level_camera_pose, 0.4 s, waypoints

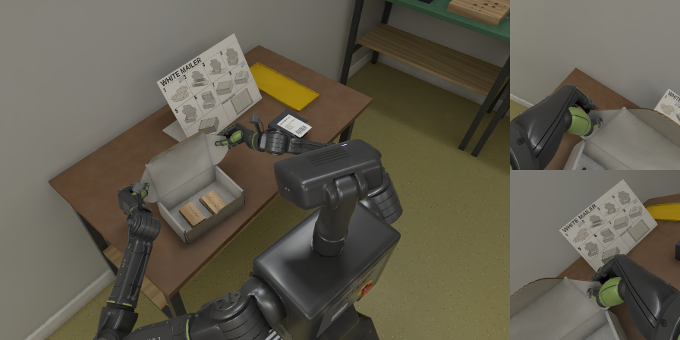R -126 941 938, -91 41 -9, -5 9 99, 0, tips 15 37 124, 21 50 125, 3 50 125, -12 50 122, -28 50 110. L -346 941 747, 22 41 88, 98 -9 -20, 0, tips 15 -38 124, 21 -51 126, 4 -53 124, -13 -51 122, -27 -53 109. Base. Camera 1984, 0 76 65, 100 0 0
R468735485409541491495509599000t500500500i500500500m500500500r500500500l500500500 L414735437522541588598491480000t500500500i500500500m500500500r500500500l500500500 B500500500

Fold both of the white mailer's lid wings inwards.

R467735480409541511516510598001t501507498i500497499m500499500r500499500l499499500 L418735437502541591599490502000t501492498i500505499r500502498l499500500
